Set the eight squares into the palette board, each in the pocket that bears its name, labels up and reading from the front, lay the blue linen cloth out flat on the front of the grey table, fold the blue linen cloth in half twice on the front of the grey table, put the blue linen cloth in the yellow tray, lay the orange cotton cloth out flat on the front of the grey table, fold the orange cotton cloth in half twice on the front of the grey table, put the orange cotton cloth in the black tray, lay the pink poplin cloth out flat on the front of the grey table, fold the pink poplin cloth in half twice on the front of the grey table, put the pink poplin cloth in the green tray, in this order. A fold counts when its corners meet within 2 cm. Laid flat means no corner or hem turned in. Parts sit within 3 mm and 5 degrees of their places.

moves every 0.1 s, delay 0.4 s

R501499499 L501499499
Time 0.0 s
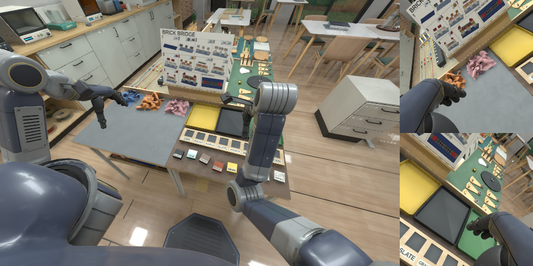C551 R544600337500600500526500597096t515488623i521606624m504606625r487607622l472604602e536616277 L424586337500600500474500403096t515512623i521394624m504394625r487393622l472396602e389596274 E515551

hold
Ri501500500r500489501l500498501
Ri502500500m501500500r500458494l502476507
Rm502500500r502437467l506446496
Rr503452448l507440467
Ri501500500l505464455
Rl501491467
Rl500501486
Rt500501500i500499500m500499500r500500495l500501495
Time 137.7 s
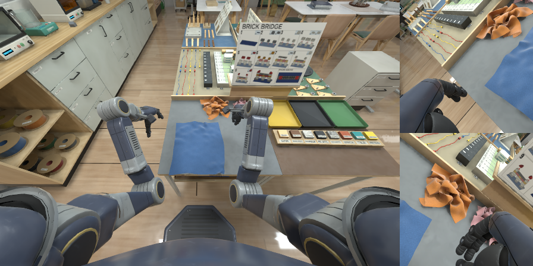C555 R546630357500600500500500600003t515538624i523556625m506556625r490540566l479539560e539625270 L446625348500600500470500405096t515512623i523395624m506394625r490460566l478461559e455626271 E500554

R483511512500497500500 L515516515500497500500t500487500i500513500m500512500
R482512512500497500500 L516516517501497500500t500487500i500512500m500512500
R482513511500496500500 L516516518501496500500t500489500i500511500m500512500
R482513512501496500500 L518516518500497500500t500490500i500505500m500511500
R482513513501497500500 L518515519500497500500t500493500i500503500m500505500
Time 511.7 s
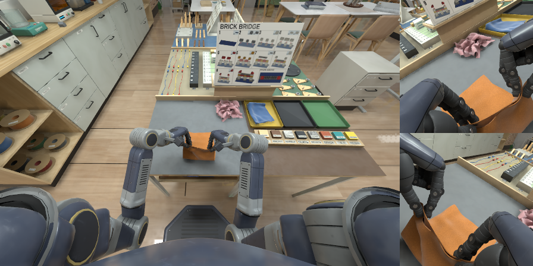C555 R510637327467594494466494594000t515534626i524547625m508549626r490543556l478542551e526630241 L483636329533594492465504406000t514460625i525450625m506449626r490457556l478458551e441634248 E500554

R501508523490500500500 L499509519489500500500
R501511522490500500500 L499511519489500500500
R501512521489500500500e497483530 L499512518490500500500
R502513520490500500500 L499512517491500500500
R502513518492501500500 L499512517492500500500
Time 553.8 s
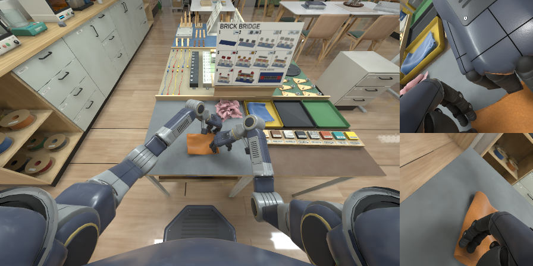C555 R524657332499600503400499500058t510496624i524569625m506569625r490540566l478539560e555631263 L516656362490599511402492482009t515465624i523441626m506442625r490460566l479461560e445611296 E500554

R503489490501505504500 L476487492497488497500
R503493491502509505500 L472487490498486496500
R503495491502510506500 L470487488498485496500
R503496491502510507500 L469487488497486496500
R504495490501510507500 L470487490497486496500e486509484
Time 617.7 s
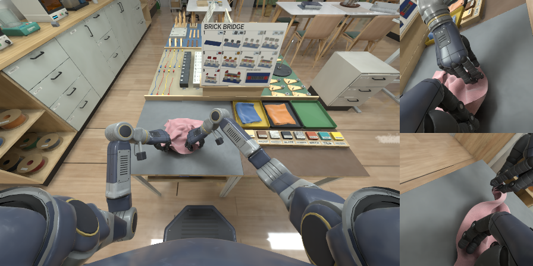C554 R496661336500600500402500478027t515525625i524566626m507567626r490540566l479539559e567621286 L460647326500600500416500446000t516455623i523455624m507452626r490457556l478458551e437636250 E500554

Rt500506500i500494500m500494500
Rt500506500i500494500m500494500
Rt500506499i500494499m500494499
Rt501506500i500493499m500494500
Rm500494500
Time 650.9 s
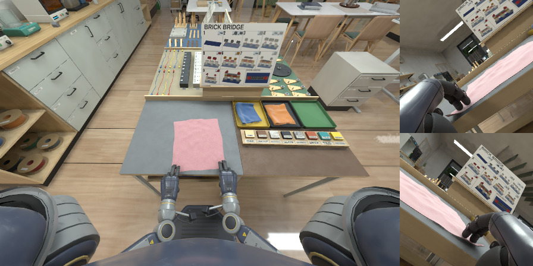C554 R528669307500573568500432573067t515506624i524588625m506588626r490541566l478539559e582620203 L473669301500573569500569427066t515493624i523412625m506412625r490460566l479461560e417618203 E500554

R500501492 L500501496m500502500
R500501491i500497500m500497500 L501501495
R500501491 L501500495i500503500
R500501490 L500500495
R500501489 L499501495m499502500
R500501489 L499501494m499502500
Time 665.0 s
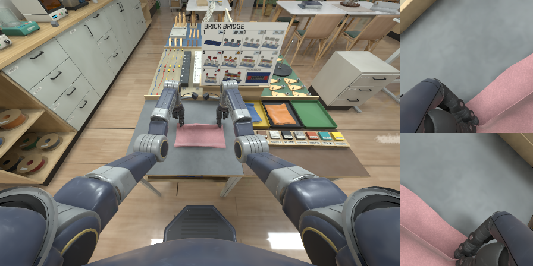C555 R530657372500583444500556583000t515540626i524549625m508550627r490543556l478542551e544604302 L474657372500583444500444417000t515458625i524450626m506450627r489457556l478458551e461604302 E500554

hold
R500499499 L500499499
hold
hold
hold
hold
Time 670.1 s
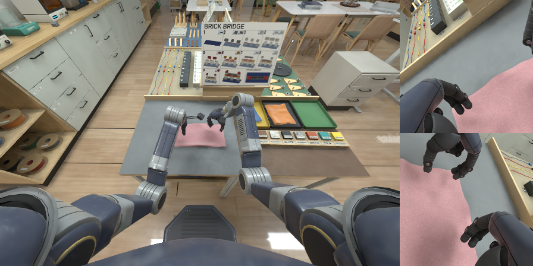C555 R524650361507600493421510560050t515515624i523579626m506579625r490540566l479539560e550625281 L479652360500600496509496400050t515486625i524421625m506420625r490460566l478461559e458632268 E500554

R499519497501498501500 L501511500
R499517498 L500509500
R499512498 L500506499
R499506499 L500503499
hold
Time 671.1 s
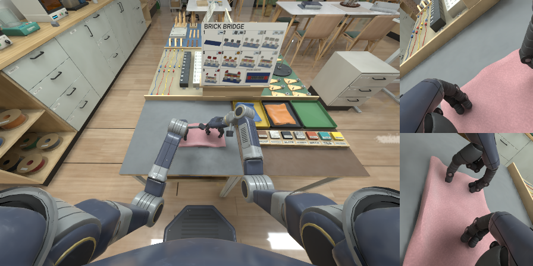C554 R522661358499600501409499541050t515514624i523579626m506579625r490540566l479539560e552629276 L480661358500600501510501401050t515486625i524421625m506420625r490460566l478461559e456634261 E500554

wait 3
R500500496500503500500 L501500499500503500500
R500500492500506500500 L501500499500506500500
R500501489500507501500 L500499500500507500500
R500501487500508501500t501499499 L500499500501508500500
R499501486500509500500 L500500500501509500500
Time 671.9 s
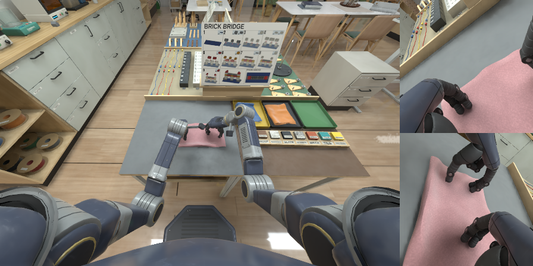C554 R522661358499600501409499542050t515515625i523579626m506579625r490540566l479539560e551629276 L480661358500600501509501400050t515486625i524421625m506420625r490460566l478461559e456634262 E500554

R498501486500510500500 L500500499500510500500
R498501486500511500500t502499500 L501500499500510500500
R498501485500511500500 L501500500500511500500
R498500484500511500500 L502500501500512500500
R497500484500512500500 L502501501500512500500
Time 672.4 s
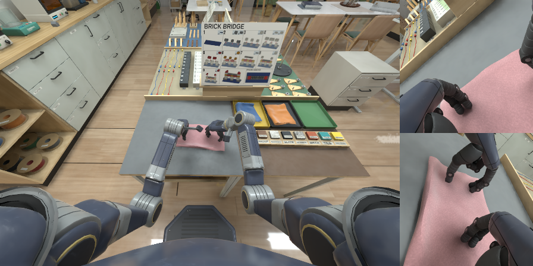C554 R521661352499600501416499555050t514514624i523579626m506579625r490540566l479539560e551632268 L480661359500600501494501400050t515486625i524421625m506420625r490460566l478461559e455634261 E500554

R497499483500513500500 L502500500500512500500
R497499481500513500500t501500501 L503500499500513500500
R496499481500513500500t500500501 L504500499500513499500t500499499
R495499482500513500500 L504500500500513499500
R494499483500514500500 L505500500500514500500
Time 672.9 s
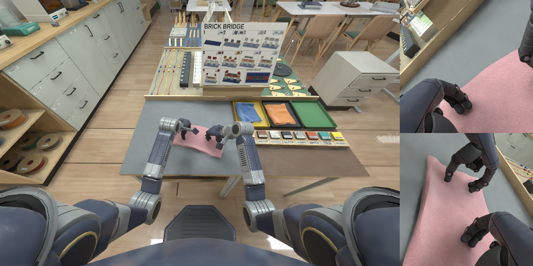C554 R520661344500600501430499572050t515514624i523579626m506579625r490540566l479539560e551636257 L481661359500600501473501404051t515486625i524421625m506420625r490460566l478461559e454634262 E500554

R494500483500514500500t499500500 L506500499500514500500
R493501483500514500500 L507500498500514500500
R492500483500514500500 L507500497500514500500
R491500483500514500500t500500499 L507500497500514500500t500500501
R491501483500514500500t501500499 L507500497500514500500
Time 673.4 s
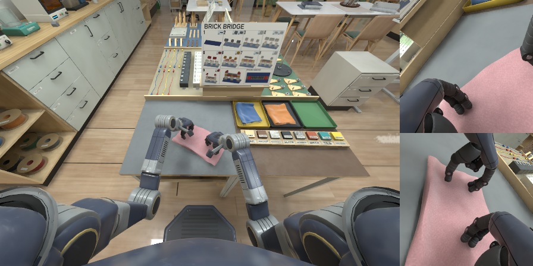C554 R518661334500600501451499587050t516514625i523579626m506579625r490540566l479539560e553637244 L484661359500600501449501414050t515485624i523421625m506420625r490460566l478461559e453633265 E500554

R492501484500514500500 L508500496500514500500
R493501485500514500500 L508500496500514500500
R493501486500514500500 L508500496500514500500
R492501486500513500500 L509499496500513500500
R492501486500513500500t501499501 L509499495500513500500
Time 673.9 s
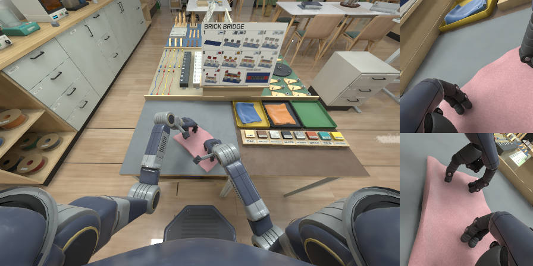C554 R513661325500600501476499597050t515515624i523579626m506579625r490540566l479539560e556637236 L488661358500600501428501431050t515486625i523421625m506420625r490460566l478461559e453632269 E500554

R492501487500513500500 L509499495500513499500
R491501487500513500500 L508500495500512499500
R491502488500512500500 L507500495500512500500
R491502489500512500500 L508500494500512500500
R492502490499511500500t501498500 L508500494500511500500
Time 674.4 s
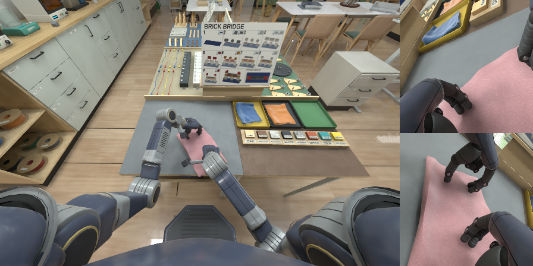C554 R509661318500600501501499600049t515515624i523579626m506579625r490540566l479539560e558637235 L492661356500600501412500452050t515486625i523421625m506420625r490460566l478461559e453630273 E500554

R492502490499510500500 L508499494500510500500
R492502491500510500500 L508499494500510500500
R493502493500509499500 L506500494500509500500
R493501493499508499500 L506500494500508499500
R495501494500508500500t502498500 L505500495500508499500
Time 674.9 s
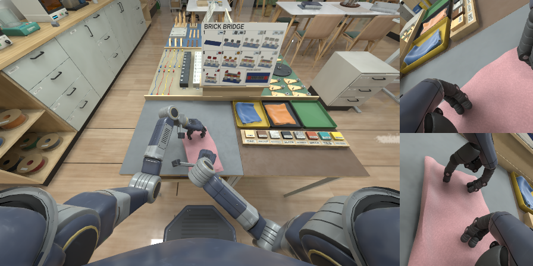C554 R505661313500600501524499597049t515515624i523579626m506579625r490540566l479539560e557637239 L497661354500600501404500472050t515486625i523421625m506420625r490460566l478461559e453628277 E500554

R496501495500507500500 L504500496500506500500
R497501497 L503500497500503500500
Rt501498501
Rt500499501 Lt500500499
L500500499500500500500
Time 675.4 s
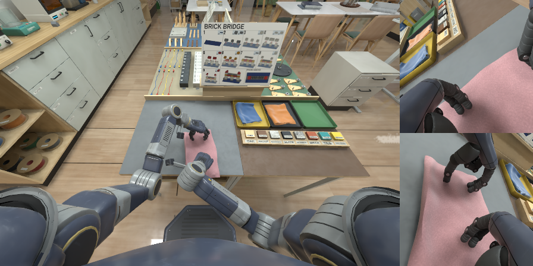C554 R501661309500600502539498592050t515514624i523579626m506579625r490540566l479539560e554637244 L500661351501600501401501488050t515486625i523421625m506420625r490460566l478461559e454627279 E500554

R500501499
Rt500499500
R500501498 L500500499500501500500
R499501497500501500500 L501500498500502500500
R498501497500503500500 L501500497500502500500
R497501497500503500500t500500499 L502500497500503500500
R497501497500503500500 L502500497500504500500
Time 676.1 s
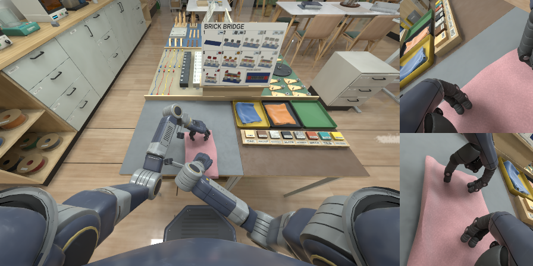C554 R501661309500600501541499591050t516514625i523579626m506579625r490540566l479539560e553637246 L501661350501600500400501490050t515486624i523421625m506420625r490460566l478461559e454627280 E500554

R497501497500504500500 L502500496500504500500
R497501497500503500500 L501500496500503500500
R498501497500502500500i501500500 L501500496500502500500t500500501i501500500m501500501
R499500497500502500500t500501501 L501500497500502500500
Rm500500501
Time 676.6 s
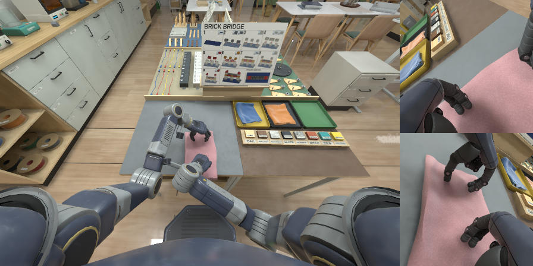C554 R499661307500600501546499589051t515514624i523579626m506579625r490540566l479539560e552637247 L501661349501600500400501496050t515486624i523421625m506420625r490460566l478461559e454626280 E500554

R500501499499500500500
Lt501499500i499500500
R500501499
Rm500499500
Lt501499500m499500500
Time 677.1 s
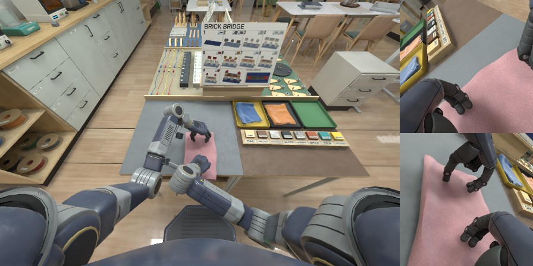C554 R499661307500600502549498587051t515514625i524580626m506580625r490540566l479539560e551637248 L502661348501600500400501499051t515486625i524421625m507421626r490460566l478461559e454626280 E500554

R500500499i499500500 L500500499
R500495499 L501494500
R500489500 L501487500m500500499
R501481499 L499479497
R503476498501499500500 L495475493500499500500e502500498
R506480496503494499500m500501500 L489478488501494497500
R509488495505489498500 L485485484501489494500t499500500m500500501
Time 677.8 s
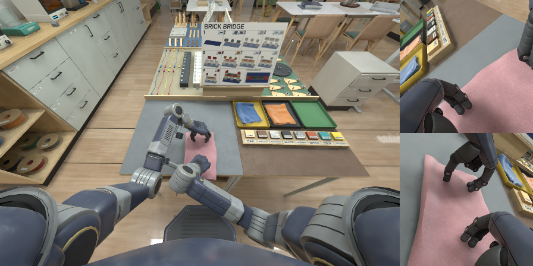C554 R499661306500600501549499587050t515514625i523580625m506579625r490540566l479539560e551637249 L502661348501600500400501499050t515486625i523421625m506421626r490460566l478461559e454626281 E500554

R512493494506487498500 L482488480501487493500
R515494493506487498500 L481487478501487493500
R516494493506487498500 L480486476501486493500
R515494493507486498500 L480487475501486493500
R514495492507487498500 L483489476502487493500
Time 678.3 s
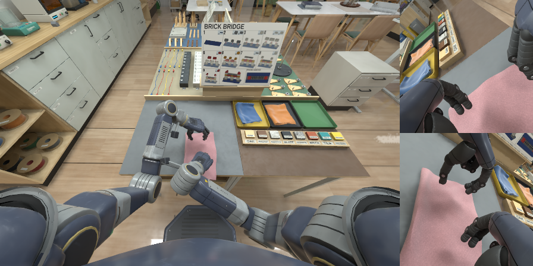C555 R501651305501600505541495591050t515514625i523580625m506579625r490540566l479539560e552637247 L498650344506600502401506491050t515485625i523421625m506421625r490460566l478461559e453629275 E500554

R514496492507487499500 L485491477503487493500
R513496493508488499500 L488494476504488493500
R512497492509489500500 L490495475504488493500
R511498491510489501500 L491497474505488493500
R510498491510489501500 L492498473505488493500
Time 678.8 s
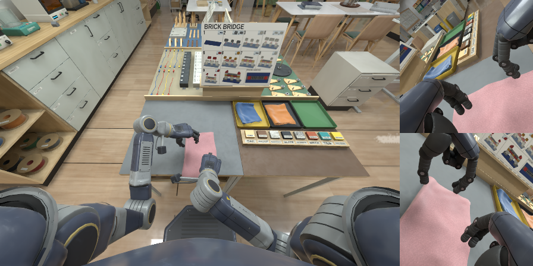C554 R509648303502599517517483597050t515514625i523580625m506580625r490540566l479539560e565636231 L488643332518598508408520466050t515485625i523421625m506421626r490460566l478461559e450636256 E500554

R509499491510489501500 L492498473505488493500
R509500491510489501500 L491499474505488493500
R508500491510489502500e532470483 L492500475505487492500
R507501491510489502500 L493500477506488492500
R506503492511489502500 L496503477506488493500
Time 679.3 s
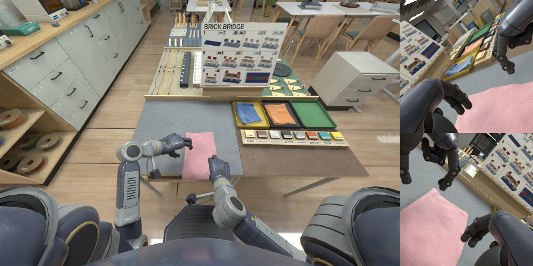C554 R515647299497594533495467594050t515514625i523580625m506580625r490540566l479539560e581626213 L482640319528593522422535448050t515485625i523421625m506421626r490460566l478461559e449636228 E500554

R505504492511490502500 L499508475507488493500
R502507491510490503500 L504514474508489493500
R500509492509489504500 L508521473508490494500
R498512493509489504500 L510524476508489495500
R496513494509490504500 L509524482508489495500
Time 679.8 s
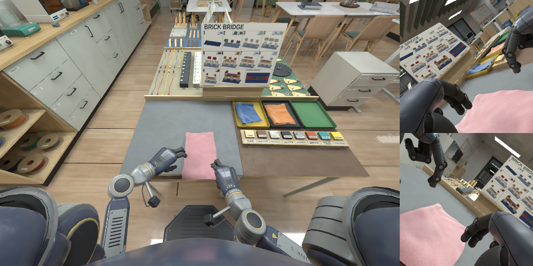C554 R519647296486586549477449583050t515514625i523580625m506580625r490540566l479539560e596610203 L479640306534586539442551436049t515485625i523421625m506421626r490460566l478461559e452622197 E500554

R495518496507494503500 L508524489506493497500
R495523498503497502500 L507525494
R496522500 L503523497
R498516501 L501518500
R499509500 L500510501
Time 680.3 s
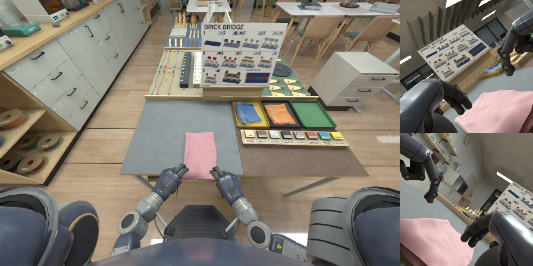C554 R519652292470575559466434567050t515514625i523580625m506580625r490540566l479539560e608604211 L483651294533575558463566435049t515486625i523421625m506421626r490460566l478461559e462601179 E500554

L500503500
hold
hold
hold
hold
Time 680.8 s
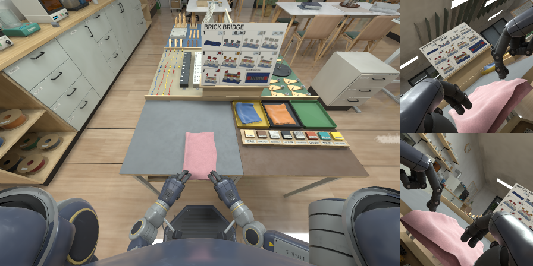C554 R517662291467573560465431564050t515514625i523580625m506580625r490540566l479539560e608608218 L485661292532573560465568436049t515486625i523421625m506421626r490460566l478461559e468603182 E500554

R499500501
R499500502
hold
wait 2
R499501501t500492500i500507500m500507500 L500501501t500507500i500493500m500492500
R498502504t500490500i500510500m500510500 L500503503t500510500i500490500m500490500
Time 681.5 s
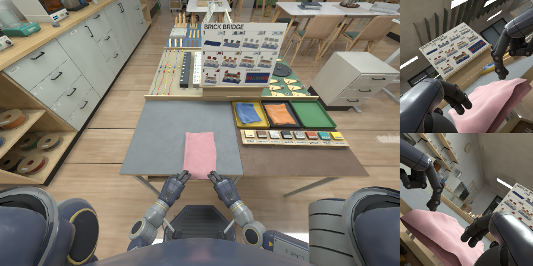C554 R517662292467573560465432564050t515514625i523580625m506580625r490540566l479539560e607608218 L485661292532573560464568436049t515486625i523421625m506421626r490460566l478461559e467603182 E500554

R498503506m500508500 L501504505
R498504508 L502504507
R498506508 L502506507
R498508507 L501508506e496509505
R498509505 L501509504
R499510503 L501509502e494506503
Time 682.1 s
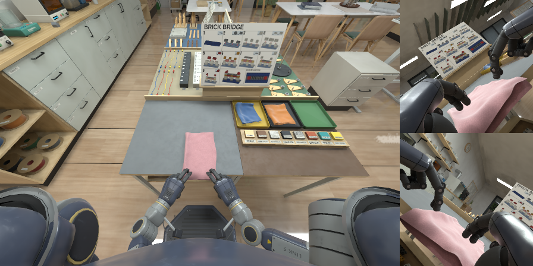C554 R516662293467573560465432564068t515506625i523589626m506589625r490540566l479539560e607609218 L485662294532573560464568436067t515494625i523412625m506412626r490460566l478461559e467605183 E500554

R500509501 L500509501
R500508500 L499508501
R500506500 L499507501
R500505501 L499505500
hold
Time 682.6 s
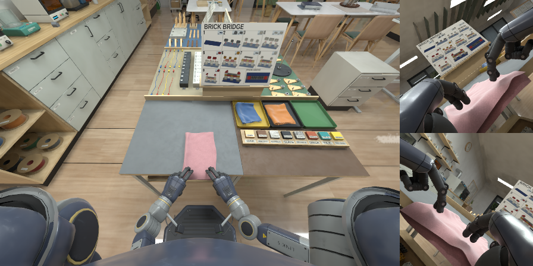C554 R516667297467573560465432564070t515504625i523589626m506589625r490540566l479539560e605612220 L486666296532573560464568436069t515495625i523411625m506411626r490460566l478461559e466608186 E500554

L500501500
hold
Ri501499500m500498500
Ri501498500 Lm500500499
hold
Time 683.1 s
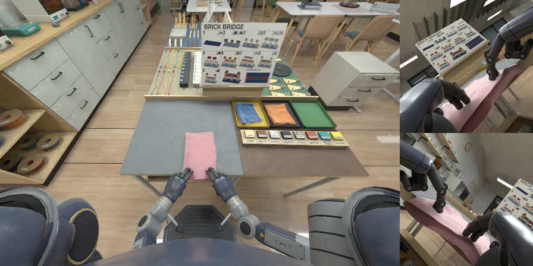C554 R516670297467573560465431564071t515504625i523590625m506591625r490540566l479539560e604614222 L486669297532573560464568436070t515495625i523410625m506411626r490460566l478461559e466610187 E500554

R500501501i500498500 L499501502
R500502502m500498500 L499501503i501501500
R500502502 L499500504m500500501
R500502503m500498500 L499501505
R499502504 L499501505
R499502503 L500501505
R500502502 L500500504i499502501m500501500
R500502502i499498500 L500500503
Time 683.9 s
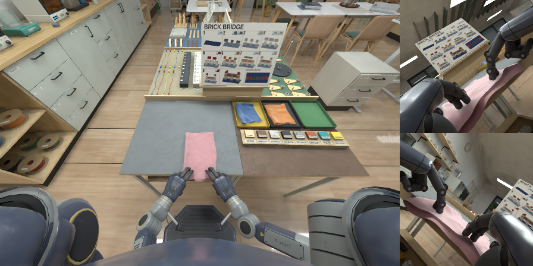C554 R516670298467572560465431564071t515504625i524590625m507590625r490540566l479539560e604614222 L486669298532573560464568436070t515496625i524410625m506410625r490460566l478461559e466611188 E500554

Rm499498501 Lm501502500
R500502501
L499501501
Rm500497500 Lm500501500
Li499502500
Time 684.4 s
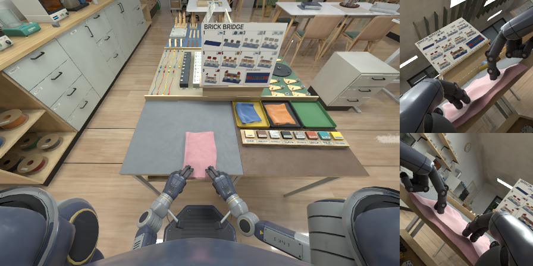C554 R516670299467572561465431564070t515504625i524589625m507590625r490540566l479539560e604614223 L486669300532573560464568436070t515496625i524410626m506410626r490460566l478461559e465612189 E500554

Ri500498501
R500501500 L499499500m499501500
R500499500 L499497500i500502500
R500496500 L499495500i500502499
R499494500 L500492500500500499500i501500500m500499500
R498493501502500501500i500501500m500500499 L501492500502500498500i501498500
R497495501505500503500m500502500 L503494500505500497500
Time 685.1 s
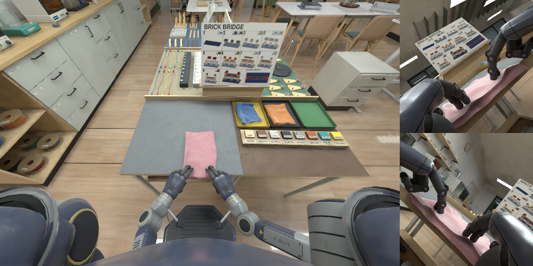C554 R516669299467572561465431564070t515504625i523589626m506589625r490540566l479539560e604614223 L486669300532573560464568436070t515496625i523411626m507411625r490460566l478461559e465612189 E500554

R496496502508500504500i500501499 L504496501508500496500e505503504
R496496502509500504500 L505497502509500495500e500505505
R496496502509500505500 L503497502509500495500
R497496501509500505500i500501500 L502497501509500495500e498506506
R498496501509500505500 L501496500509500495500
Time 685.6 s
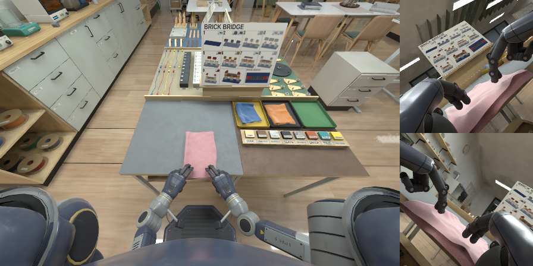C554 R515667300466570563467429562069t515504625i523588626m506588625r490540566l479539560e604614223 L486666300534570562466571438070t515496625i524411626m506411625r490460566l478461559e466611188 E500554

R498496501508500505500 L500495500509500495500
R498496500508500504500 L500495500508500496500
R499494499507500504500 L501495499507501496500
R499492498505500502500 L500493498504500497500
R499491498e501499495 L499492497502500499500
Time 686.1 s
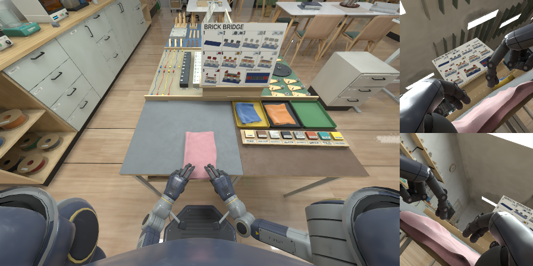C554 R513664301460555573474417548070t515504625i523589625m506589625r490540566l479539560e603617228 L488663301540555573473583452070t515496625i524411626m506411625r490460566l478461559e466614191 E500554

R500490498 L500491497
R500491498 L500490498
R500491500 L500490499
R500491502 L500490501
R500491502 L500491502e497497496
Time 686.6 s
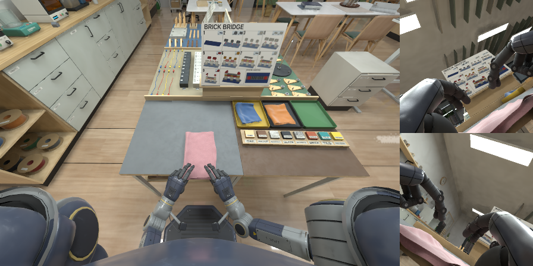C554 R513660301457545578478411539070t515504625i523589625m506589625r490540566l479539560e601619229 L488660301543545578478589461070t515496625i524411626m506411625r490460566l478461559e467615192 E500554

R499490502 L500492502
R499491504 L500492504
R500492506 L499492507
R500494507 L499494508
R499496507 L500496507
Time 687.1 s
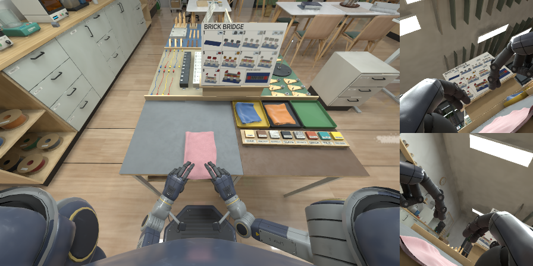C554 R513655301457545578478411539070t515504625i523589625m506589625r490540566l479539560e603617228 L489654301543545578478589461070t515496625i524411626m506411625r490460566l478461559e467613190 E500554

R499498506 L499498506
R499500504 L499499504
R500500502 L499500502
hold
hold
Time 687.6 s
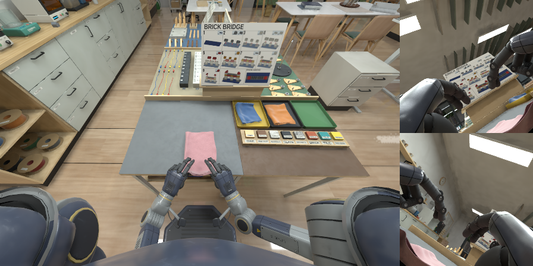C554 R513651304457545578478411539070t515504625i523589625m506589625r490540566l479539560e604616228 L489651304543545578478589461070t515496625i524411626m506411625r490460566l478461559e466614191 E500554

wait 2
R499500500
R499501500498500499500t500503500i500495500m500495500 L500500500498500501500t500496500i500504500m500505500
R499502501495500498500 L501501500495500503500
R499502501492500496500i500495500m500495500 L501502500493500504500t500496500i500504500m500505500
R498501500492500495500t499503500i500495500m500495500 L501503501492500504500t500496500i500505500m500505500
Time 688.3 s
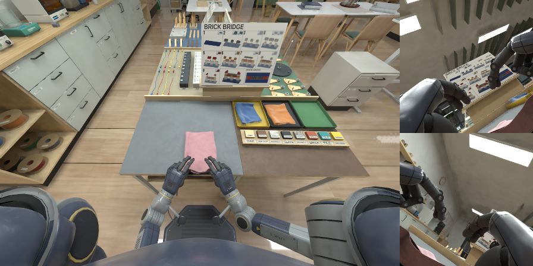C554 R513651306457545578478411539070t515504625i523589625m506589625r490540566l479539560e604616228 L489651306543545578478589461070t515496625i524411626m506411625r490460566l478461559e466615191 E500554

R499502500492500496500i500495500m500495500 L501503501492500504500t500496500i500505500m500505500
R499503500492500496500i500495500m500495500 L501502500492500504500t500496500i500505500m500505500e489497494
R499503501492500495500t500503500i500495500m500495500 L501502500492500505500t500496500i500505500m500505500
R499502500492500495500i500495500m500495500 L500503500492500505500t500496500i500505500m500505500
R500502500492500496500t500503500i500495500m500495500 L499503499492500504500t500496500i500505500m500505500
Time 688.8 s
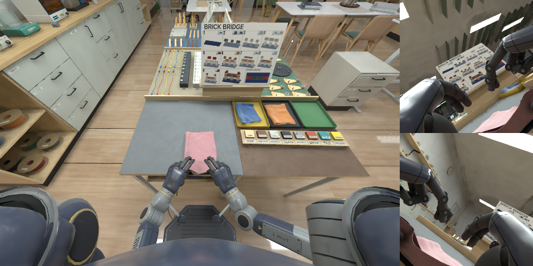C554 R512653306460556573473417549059t515508625i523582625m506582626r490540566l479539560e604615226 L489652306540556573473583451057t515490625i524417626m506418626r490460566l478461559e464613190 E500554

R500503499492500496500t500503500i500495500m500495500 L499502499492500504500t500496500i500505500m500505500
R499502499494500497500t500504500i500495500m500494500e490501483 L499501499494499503500t500496500i500506500m500506500
R499501499t500505500i500495500m500494500 L499501499497499502500t500495500i500506500m500505500
R501502498t500505500i500495500m500494500 L499502498t500495500i500506500m500506500
R502503497t500506500i500495500m500494500 L498503498t500495500i500506500m500506500
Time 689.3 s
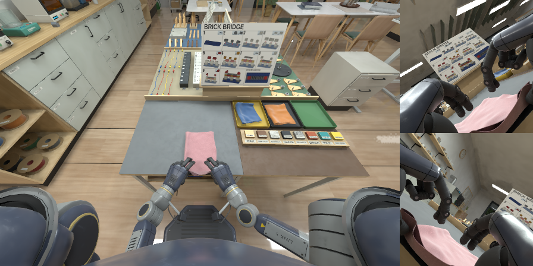C554 R513655306466570563467428561047t515512625i523574625m506574626r490540566l479539560e603614219 L489655305535570563466572439043t515484625i524425626m506426626r490460566l478461559e458613187 E500554

R502502497t500506500i500495500m500494500 L498503498t500495500i500506500m500506500
R501502497t500507500i500495500m500494500 L498502498t500495500i500506500m500506500
R500502497t500507500i500495500m500494500 L498502497t500495500i500506500m500506500
R500503498t500507500i500495500m500494500 L498502497t500494500i500506500m500506500
R501503498t500507500i500495500m500494500 L498502498t500494500i500506500m500506500
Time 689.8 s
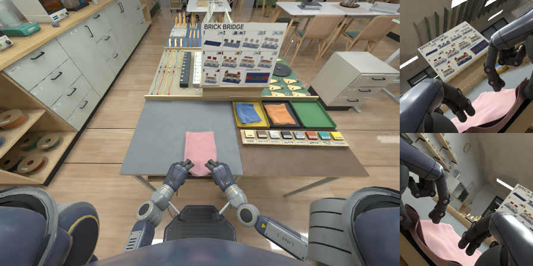C554 R513656305467573560465431564031t515519625i523566625m506564626r490540566l479539560e601614216 L489656305532573560465568436027t515477625i524435626m506435626r490460566l478461559e454612187 E500554

R501502498t500507500i500495500m500494500 L499503498t500494500i500506500m500506500
R501502497t500507500i500495500m500494500 L499503498t500494500i500507500m500506500
R501502497t500507499i500494500m500494499 L499502498t500494499i499507499m500506499
R500502498t500507499i500494499m500495499 L498502498t500494499i499506498m500506499
R500502498t500506499i500494499 L498502498t500495500
